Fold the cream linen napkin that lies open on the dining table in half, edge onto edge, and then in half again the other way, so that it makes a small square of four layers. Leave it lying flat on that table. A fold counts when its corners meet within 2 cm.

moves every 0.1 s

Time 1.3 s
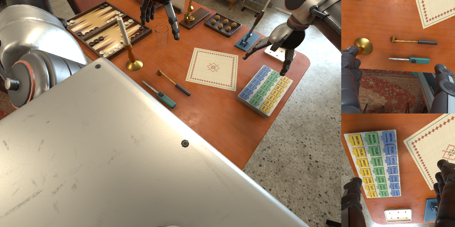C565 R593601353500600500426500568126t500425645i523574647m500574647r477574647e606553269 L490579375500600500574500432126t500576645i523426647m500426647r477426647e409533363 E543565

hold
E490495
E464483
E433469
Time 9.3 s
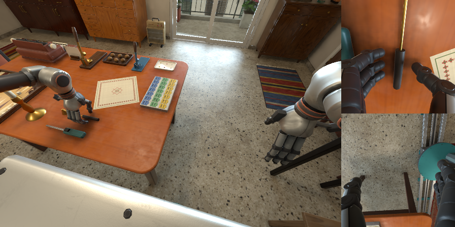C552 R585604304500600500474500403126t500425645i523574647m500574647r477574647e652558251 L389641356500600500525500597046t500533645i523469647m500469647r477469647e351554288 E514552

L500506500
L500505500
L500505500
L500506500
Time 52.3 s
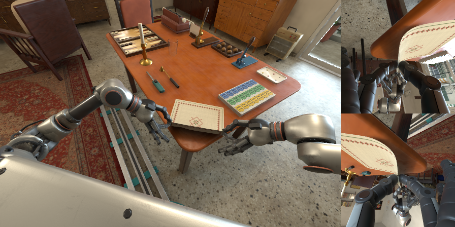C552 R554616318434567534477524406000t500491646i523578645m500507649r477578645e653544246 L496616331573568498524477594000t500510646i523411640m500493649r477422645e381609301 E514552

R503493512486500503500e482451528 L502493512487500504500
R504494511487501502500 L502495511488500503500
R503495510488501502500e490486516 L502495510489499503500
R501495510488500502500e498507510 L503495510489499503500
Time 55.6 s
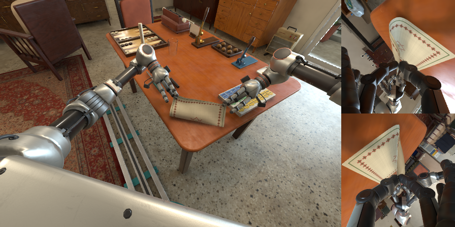C552 R562614353420554475481438424000t500494645i523578645m500506648r477578645e628562287 L503614366559555440519563576000t500509646i523411640m500493649r477422645e423597333 E514552

hold
hold
hold
hold
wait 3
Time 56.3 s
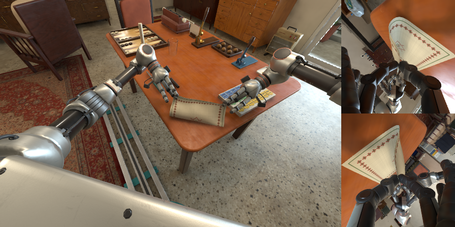C552 R562614353420554475481438424000t500494645i523578645m500506649r477578645e628562287 L503614366559555440519563576000t500509646i523411640m500493649r477422645e423597333 E514552

hold
hold
R501501501 L501501502
R501502503 L501502504
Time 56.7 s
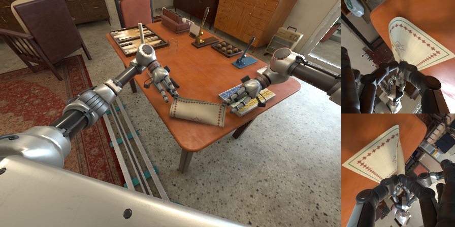C552 R562614353420554475481438424000t500494645i523578645m500506649r477578645e628562287 L504614366559555440519563576000t500509646i523411640m500493649r477422645e424597333 E514552

R502504506 L502504507
R502506508 L503506510
R502507509 L503506512
R502507508 L503507512500500500500
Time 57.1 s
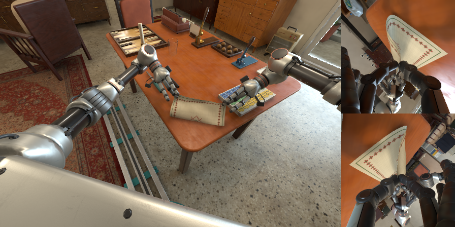C552 R562616357420554475482437424000t500494645i523578645m500506649r477578645e625564290 L504616370559554440519563576000t500509646i523411640m500493649r477422645e428595335 E514552

R503507508 L503508511
R502508508 L503508510
R502509508 L503508510
R502509507 L503509509
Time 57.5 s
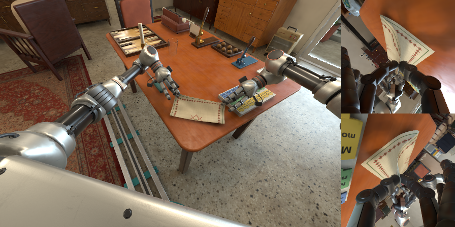C552 R564619360420554475482437424000t500494645i523578645m500506649r477578645e620566293 L506619375559554440519563575000t500509646i523411640m500493649r477422645e433592337 E514552

R502508506 L502509508
R501508505 L502508506
R500506503 L501506504
R500504501 L500504502
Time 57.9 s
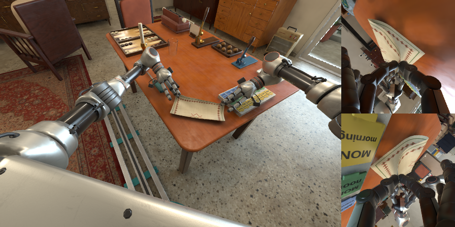C552 R564623362420554475482437424000t500494645i523578645m500506649r477578645e617568295 L507623378559554440519563575000t500509646i523411640m500493649r477422645e437590337 E514552

R500502500
hold
hold
hold
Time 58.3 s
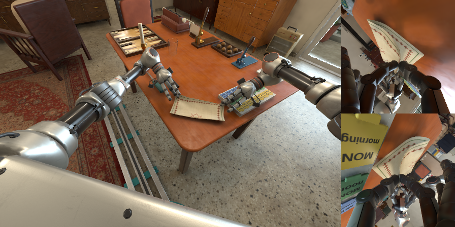C552 R564623362420554475481438424000t500494645i523578645m500506649r477578645e617568295 L507623378559555440519563576000t500509646i523411640m500493649r477422645e437590338 E514552

hold
hold
hold
hold
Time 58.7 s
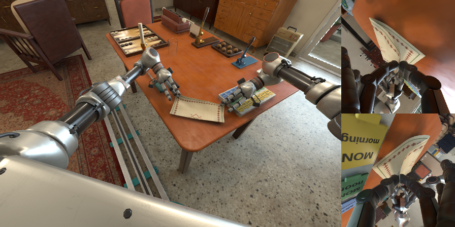C552 R564623362420554475481438424000t500494645i523578645m500506649r477578645e617568295 L507623378559555440519563576000t500509646i523411640m500493649r477422645e437590337 E514552

hold
hold
hold
hold
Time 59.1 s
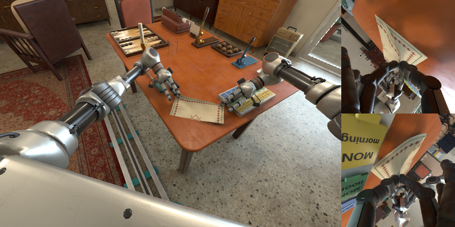C552 R564623362420554475481438424000t500495644i523578645m500506649r477578645e617568295 L507623378559555440519563576000t500509646i523411640m500493649r477422645e437590337 E514552

hold
hold
R500498500t500510495i500502499m500479488r500502499 L500499500t500485493i500499499m500522488r500498499
R500496500t500500498i500512494m500492494r500512494 L500497500t500496496i500496497m500509494r500488494
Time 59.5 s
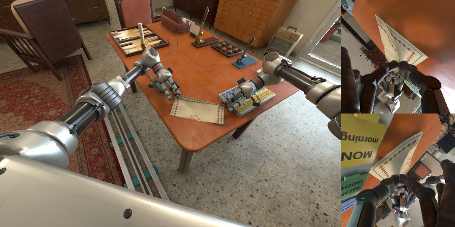C552 R564623362420554475481438424000t500495644i523579645m500507649r477579645e617568295 L507623378559555440519563576000t500509646i523412641m500493649r477421645e437590337 E514552

Rt500489500i500518489m500507497r500518489 Lt500507498i500489491m500494497r500483490
R501499500t500485501i500516490m500512498r500516490 Lt500511498m500488498r500480487
R504499499t500484501i500509493m500512498r500509493 L497499501t500512499m500487499r500486490
R507498498t500490501i500506495m500509500r500506495e504496497 L493497502t500508500m500491500r500490493
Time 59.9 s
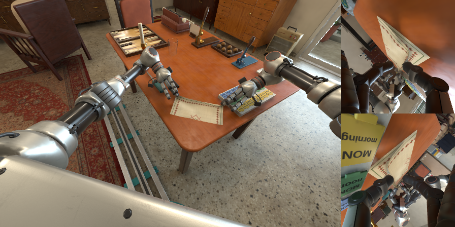C552 R565622362420554475481437424018t500481645i523595636m500517646r477595636e618568294 L506622378559555440519563576018t500519644i523406636m500483646r477401632e437590338 E514552

R513496497t500496500m500503500e505494498 L487495504m500496501r500495496
R518493495i500504496r500504496 L482493505m500499501
R517487496 L482488504i500495496
R514483496i500505496r500505496 L486483503
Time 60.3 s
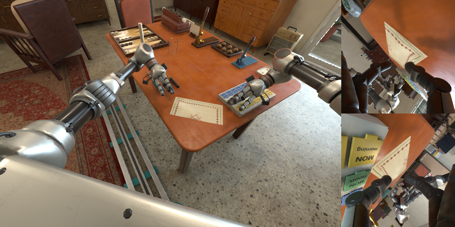C552 R572617360420554475481438424022t500479645i523595636m500519646r477595636e621565292 L499618380559555440519563576023t500521645i523404635m500480647r477398629e432588338 E514552

R509484497 L491484502
R505487499 L496486501i500496497
R503490500i500504497r500504497 L498490501i500496496
R501494500i500504496r500504496 L498494501
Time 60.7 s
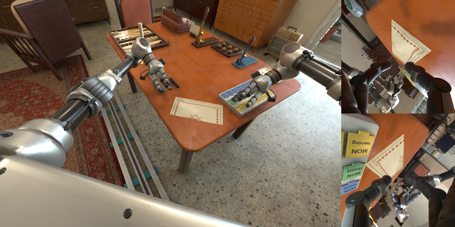C552 R575612360420554475481438424022t500479645i523599632m500519646r477599632e623562291 L497612380559555440519563576023t500521645i523400631m500480647r477397629e430586339 E514552

Li500497497
hold
R500500500
hold
R500499500
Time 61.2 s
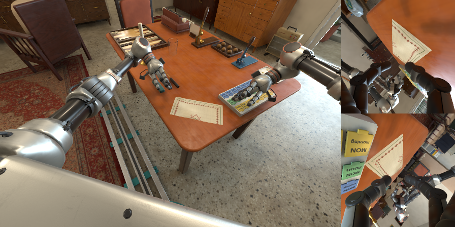C552 R574612360420554475481437424022t500479645i523602629m500519646r477602629e624562291 L496612380559555440519563576023t500521645i523398629m500480647r477397629e430586339 E514552

R500495500e500493500 L500495500e501495500
R500488500e500485500 L500488500e501488500
R500481500e500480500 L500480500e500481500
R500476499e501478500 L500475499e500479500
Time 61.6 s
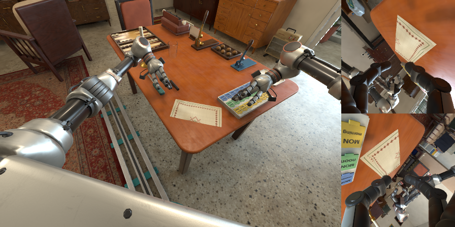C552 R574611360420554475481438424022t500479645i523602629m500519646r477602629e624563291 L496611380559555440519563576023t500521645i523398629m500480647r477397629e430587339 E514552

R500473500e501477499 L500473500e499477500
R500478500e500479500 L500479500e500478500
R500479500e500479500 L500480500e500478500
R500478500e500478500 L500478500e500478500
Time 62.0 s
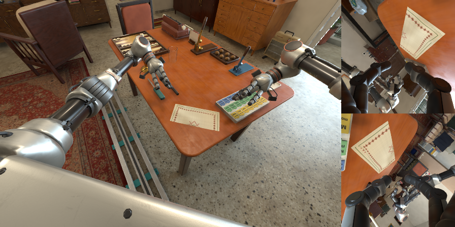C552 R574611360420554475481438424022t500479645i523602629m500519646r477602629e624563290 L497611380559555440519563576023t500521645i523398629m500480647r477397629e430587339 E514552

R500481500e499479501 L500481500e501479500
R500489500e498484501 L500488500e501484499
hold
hold
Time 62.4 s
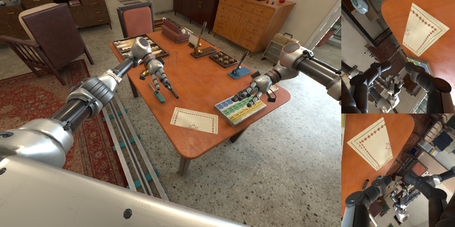C552 R575613360420554475481438424022t500479645i523602629m500519646r477602629e623562291 L496612381559555440519563576023t500521645i523398629m500480647r477397629e431586339 E514552

hold
hold
hold
R501500496t500495500m500505500 L502501499t500505500m500496499
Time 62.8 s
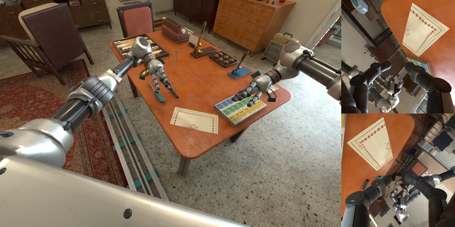C552 R575612360420554475481438424022t500479645i523602629m500519646r477602629e624562291 L497612381559555440519563576023t500521645i523398629m500480647r477397629e431586339 E514552

R502502491501500500500t500489500m500511500 L505502498501502500500t500510500m500490499
R505504482507500498500t500484500m500516500 L510504495504507499500t500515500m500485500
R507505474513501497500t500485500m500515500 L514505493508513499500t500518500m500482500
R507505469516501496500t500489500 L516505492511516498500t500520500m500481500
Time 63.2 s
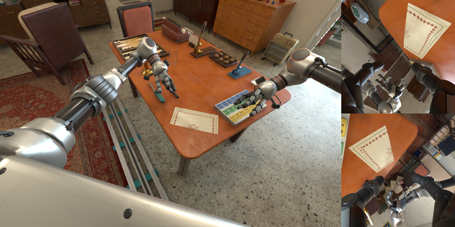C552 R577614351421560483479449417051t500465645i523602629m500534646r477602629e634561281 L501614378551559437530556577054t500536645i523398629m500465647r477397629e435585339 E514552

R507506469516500496500e533494456 L515506492511516498500t500520500m500481500
R506506470516500496500e528492458 L514507493511515499500t500520500m500481500
R506506470516500496500 L514507493511515499500t500521500m500481500
R507506470516500496500 L514507493510516498500t500521500m500481500
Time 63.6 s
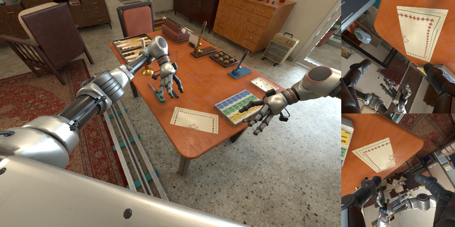C552 R580617338426567500476473407059t500461645i523602629m500537646r477602629e647559261 L507617375538568437550542576099t500559645i523398629m500442647r477397629e441582340 E514552

R507506469516500496500 L515506493510516498500t500520500m500481500
R506507469516500496500 L515508493511516499500
R504508470516499496500 L514508493511516499500
R501510471516499496500 L513508493510515498500
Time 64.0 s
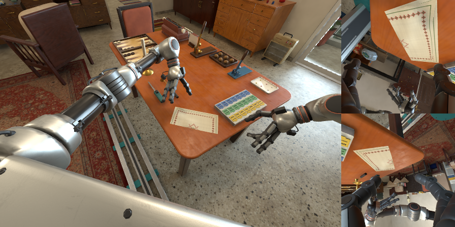C552 R582621325430570516476498403059t500461645i523602629m500537646r477602629e654559241 L513621372524577441569529566126t500575645i523398629m500425647r477397629e448580341 E514552

R500512472516500496500 L513509493510515498500
R497514472516501496500 L514509493511516498500
R494516474516500496500 L514509493511516498500
R491518476516500496500 L513510493511515499500
